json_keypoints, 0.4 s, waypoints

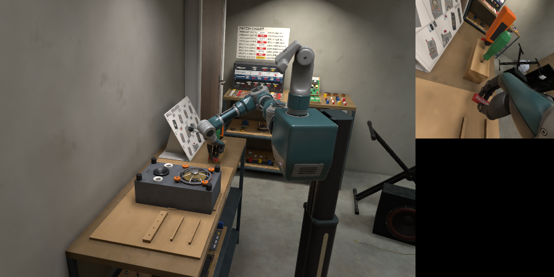R 285 -512 77, 0 0 -100, -60 -80 0, 11, tips 15 33 124, 24 58 125, 7 58 125, -10 42 56, -22 42 51. Base. Camera 469 1100 836, -9 -92 -37, -100 8 2
{"arm": {"points": [284.6, -512.2, 196.6, 294.0, -499.8, 76.6, 275.7, -524.4, 76.5], "thumb": [15.0, 32.8, 124.4], "index": [24.4, 58.5, 125.5], "middle": [7.0, 58.4, 125.5], "ring": [-10.5, 42.3, 55.8], "little": [-22.1, 41.8, 50.6]}, "base": [0.0, 0.0, 0.000]}

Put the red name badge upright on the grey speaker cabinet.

{"arm": {"points": [299.0, -500.2, 290.0, 301.7, -491.1, 170.0, 296.1, -510.3, 170.1], "thumb": [16.9, 53.9, 116.5], "index": [22.4, 48.7, 122.1], "middle": [5.9, 48.0, 120.8], "ring": [-10.7, 42.5, 55.6], "little": [-21.4, 41.0, 51.3]}, "base": [0.0, 0.1, 0.000]}
